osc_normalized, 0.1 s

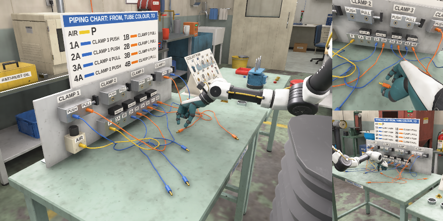R 514 -430 47, 21 42 -88, 89 -45 0, 13, tips 15 27 124, 15 67 125, 7 43 74, -10 40 66, -22 39 59. Base. Camera 268 563 528, 29 -88 -38, -95 -31 1

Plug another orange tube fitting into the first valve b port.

[0.009, -0.013, -0.017, 0.000, 0.000, 0.000, 0.73, 0.000, 0.000, 0.000, 0.000, 0.000, 0.000, 0.000, 0.000, 0.000, 0.000, 0.000, 0.000, 0.000, 0.000, 0.000, 0.000, 0.000, 0.000]
